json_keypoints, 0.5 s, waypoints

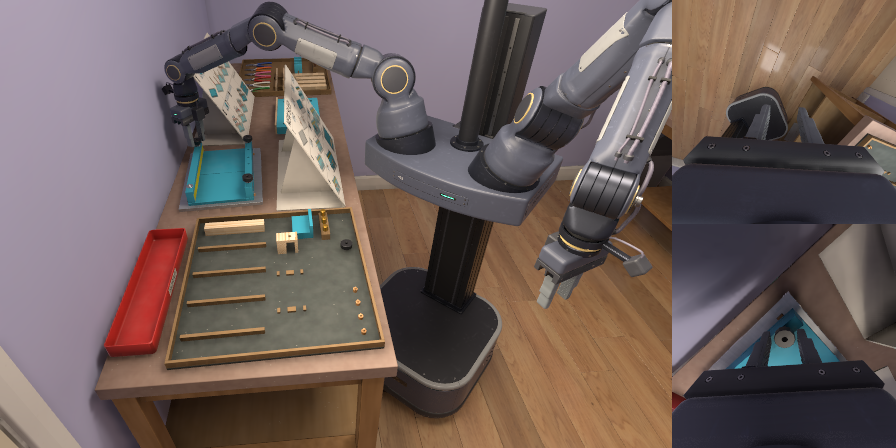R 357 -725 79, 0 0 -100, -98 -18 -1, 37. L 378 370 141, 0 0 -100, 91 -42 0, 39. Base. Camera 1025 400 713, -61 -50 -62, -64 77 0
{"right": {"points": [355.9, -725.2, 199.2, 384.6, -719.6, 79.4, 328.4, -730.1, 79.0]}, "left": {"points": [377.4, 369.7, 261.2, 404.6, 357.6, 141.3, 350.8, 382.3, 141.2]}, "base": [0.0, 0.0, 0.000]}

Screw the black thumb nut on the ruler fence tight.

{"right": {"points": [355.9, -725.4, 199.4, 367.6, -698.6, 79.6, 345.4, -751.4, 79.3]}, "left": {"points": [377.3, 370.4, 261.0, 404.7, 358.2, 141.1, 350.7, 382.8, 140.9]}, "base": [0.0, -0.1, 0.001]}
